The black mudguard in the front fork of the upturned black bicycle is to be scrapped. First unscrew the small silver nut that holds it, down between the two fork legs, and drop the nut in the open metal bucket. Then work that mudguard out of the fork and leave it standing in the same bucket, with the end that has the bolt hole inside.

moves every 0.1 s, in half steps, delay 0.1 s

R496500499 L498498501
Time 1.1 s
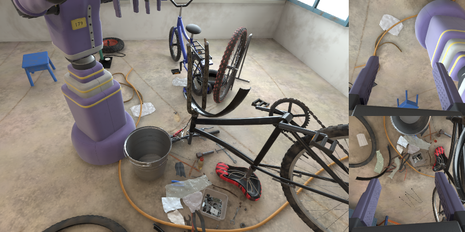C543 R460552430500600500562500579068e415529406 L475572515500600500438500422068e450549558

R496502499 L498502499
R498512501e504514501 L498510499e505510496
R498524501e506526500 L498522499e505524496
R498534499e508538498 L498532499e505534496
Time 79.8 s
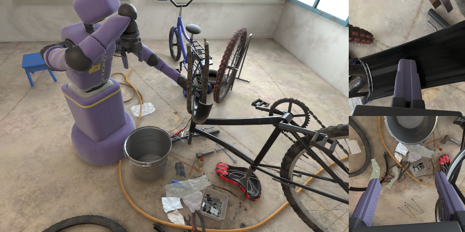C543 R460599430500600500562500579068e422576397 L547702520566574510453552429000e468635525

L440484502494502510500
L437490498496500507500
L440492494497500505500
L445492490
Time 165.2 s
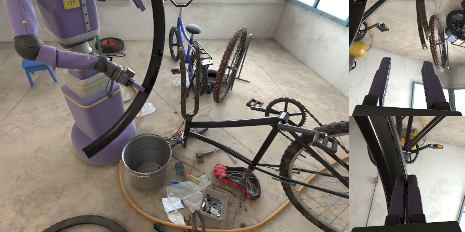C543 R469618414581558489486538592003e383567400 L472552446545588516454507589039e464494491

R472458458475490523500 L519522547474472503500
R472458458473490524500 L519522547474474503500e520512559
R472458460473492524500 L518522545476474502503
R472460460475492523500e508440475 L518522543476474502500
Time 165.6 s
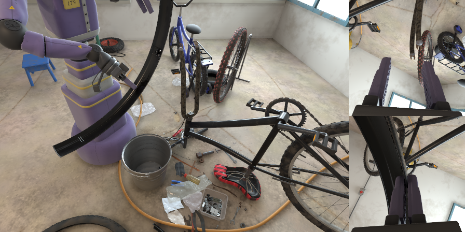C543 R462610405570569482471550581003e383554391 L476557456541591507437523574039e469497505

R475460461475492521500 L518522545474474503504
R475462463473492522500 L518524545474474503500
R476462465473492522500 L518524545476474502500e514550567
R475464463473492522500 L520522542476474502500e511558570
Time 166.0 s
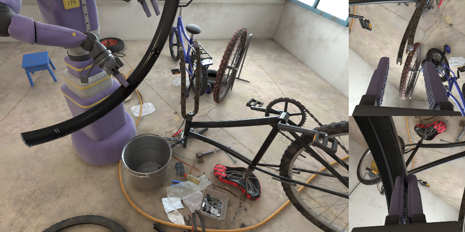C543 R457602397558576472456559568003e383543387 L481563466539592497424534555043e472505521

R478464465472492520500 L520522542474474503500e501562566
R480466466472492520500 L516528537474472503500e495556559
R481466468472492520500 L512534530476472502504
R481468468472492520500 L506540521476474502500
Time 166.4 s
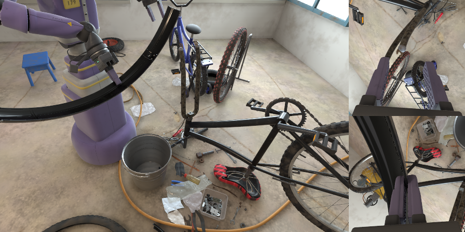C543 R452596390549578461443562554003e383538386 L484568473538591487415540533043e471514533

R481468470472492518500 L502544516475474501500e492548531
R482470472472492518500 L504546514473474501500
R482470472472492518500 L504546515474474503497
R484470473471492516500 L502546516474474503500
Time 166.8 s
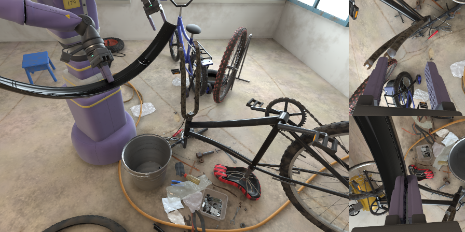C543 R448590383539575446428561534003e383531386 L486580477541588476410543504047e467526543

R485472475471492516500 L502546516473474501500
R488474478471492516500e518482505 L504546515474474503500
R488476480471492516500 L504544515476474502500
R486478481471492516500 L504544515476474502500
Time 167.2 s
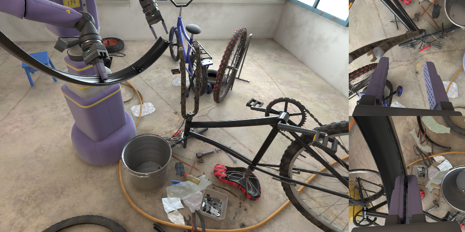C543 R445585379534568434420557518003e385528386 L487589479544584469410540480044e464530547

R487480483469492517500 L502546514474474503500
R489480484471492516500 L504544515473474501500
R490480486471492516500 L504544515473474501500
R490482486471492514500e509510504 L504544515474474503500e502516493
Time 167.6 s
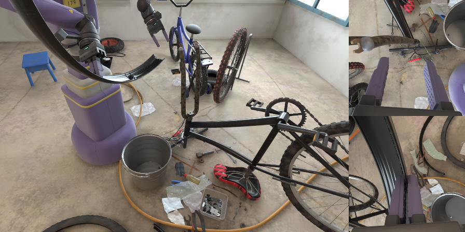C543 R443581375530555422412547500003e387526387 L489599483550578462417532456044e463533549

R491484488471492514500e509512502 L504544515474474503500e505522488
R491486490471492514500e514508505 L504546515474474503500e508522485
R494488491471492514500e511508503 L504544515474474503500
R494488493471492514500e509516504 L502544516474474503500
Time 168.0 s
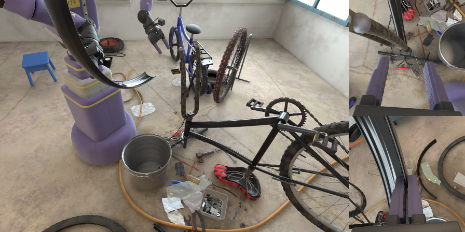C543 R442578372530539413407534484003e389527388 L490610486557571458427520435044e463537547

R495488495471492514500e509516504 L502544516474474503500
R497490497470492512500e509516504 L505544517474472503500
R497492497472492512500e505522503 L504542515476474502500
R498494499483494507500e502512501 L501524510485484500500
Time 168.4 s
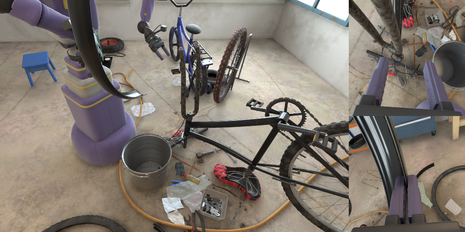C543 R442576371532519407406516470003e391532389 L492621490565563457443502418044e465545542

hold
L498498501
hold
hold
hold
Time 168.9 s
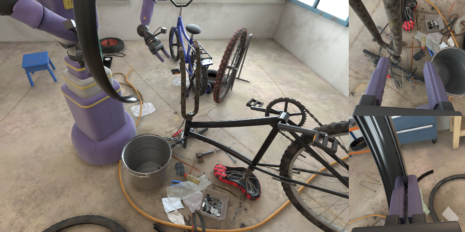C543 R442576371533517407406515469003e391532389 L492622490566562457445501416044e466546541

R498500499 L498498499
R496502499
R496500499
hold
R498498501
hold
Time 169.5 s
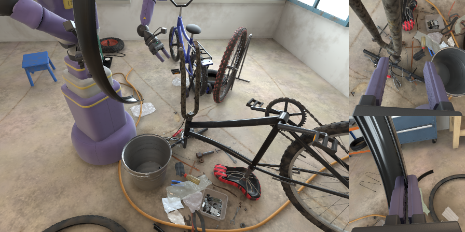C543 R441576371533517407406515469003e391532388 L492622490566562457445501416044e466546541

R507498494
R524498481e502512501
R533498470e505514503
R535496468
